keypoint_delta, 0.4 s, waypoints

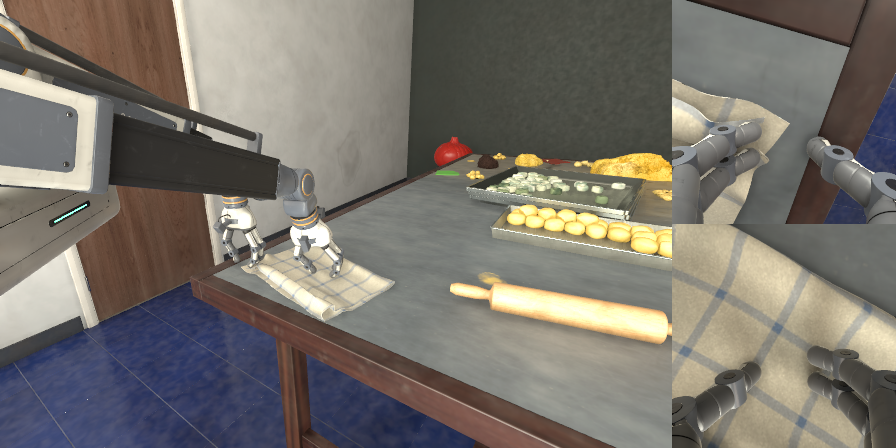R -43 384 759, 19 93 31, 95 -9 -30, 35, tips 0 -27 145, 12 26 146, -12 26 146. L -248 385 828, 2 100 4, -91 0 42, 36, tips 0 27 146, 12 -25 146, -12 -26 146. Camera 404, -1 34 94, 100 3 0

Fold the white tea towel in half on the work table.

R500503500496501501504500498t500496501i500500500m500500500 L498501503509500507491500492t500500500i500503500m500500500
